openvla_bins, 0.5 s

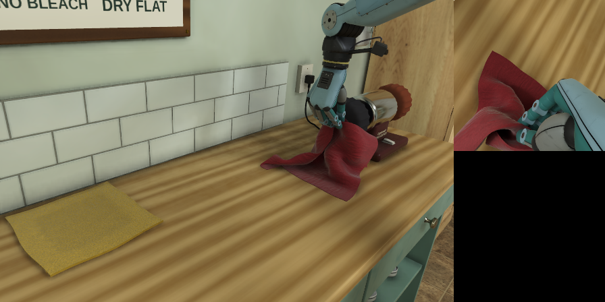R 277 -73 870, 42 66 63, -69 68 -25, 0, tips 15 38 125, 21 51 126, 4 49 126, -12 47 121, -28 49 109. Camera 1285, 3 -92 -39

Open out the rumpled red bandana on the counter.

102 190 129 116 121 144 0 128 128 128 128 128 128 128 128 128 128 128 128 128 128 128
